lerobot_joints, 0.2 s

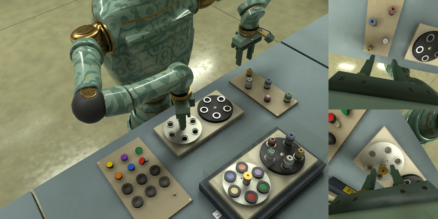R joints 105 30 -103 125 -120 94 6, 367 -90 932, 0 0 -100, -86 50 0, 37. L joints 118 70 -107 144 128 -104 105, 316 261 985, -1 0 -100, 0 -100 0, 47. Torso joints 298. Camera 936 -494 1764, -58 34 -74, 58 81 -8
{"right_j1.pos": 104.6, "right_j2.pos": 30.2, "right_j3.pos": -103.4, "right_j4.pos": 124.6, "right_j5.pos": -119.8, "right_j6.pos": 93.6, "right_j7.pos": 6.2, "right_grip.pos": 34, "left_j1.pos": 117.9, "left_j2.pos": 70.2, "left_j3.pos": -106.6, "left_j4.pos": 143.7, "left_j5.pos": 127.7, "left_j6.pos": -103.7, "left_j7.pos": 104.9, "left_grip.pos": 43, "t1.pos": 298.3}

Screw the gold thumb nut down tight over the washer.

{"right_j1.pos": 104.5, "right_j2.pos": 30.3, "right_j3.pos": -103.5, "right_j4.pos": 124.7, "right_j5.pos": -119.8, "right_j6.pos": 93.5, "right_j7.pos": 6.1, "right_grip.pos": 32, "left_j1.pos": 117.9, "left_j2.pos": 70.2, "left_j3.pos": -106.6, "left_j4.pos": 143.7, "left_j5.pos": 127.7, "left_j6.pos": -103.7, "left_j7.pos": 104.8, "left_grip.pos": 43, "t1.pos": 298.3}
